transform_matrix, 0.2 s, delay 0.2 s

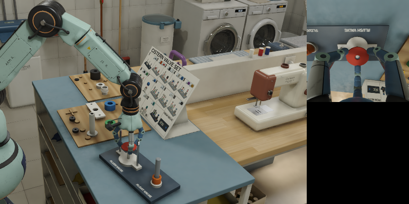R 445 -217 91, 0 0 -100, 28 96 0, 51, tips 0 -34 146, 29 16 146, -28 16 146. Base. Camera -13 -1249 902, 41 77 -48, 90 -44 6
matrix: -0.960 0.278 0.001 0.445 0.278 0.960 0.003 -0.217 0.000 0.003 -1.000 0.091; gripper: 0.051; thumb: 0.000 -0.034 0.146; index: 0.029 0.016 0.146; middle: -0.028 0.016 0.146
base: 0.000 0.000 0.000

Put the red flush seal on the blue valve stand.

matrix: -0.961 0.278 0.001 0.444 0.278 0.961 0.003 -0.218 0.000 0.003 -1.000 0.084; gripper: 0.036; thumb: 0.000 -0.023 0.143; index: 0.017 0.008 0.142; middle: -0.018 0.009 0.143
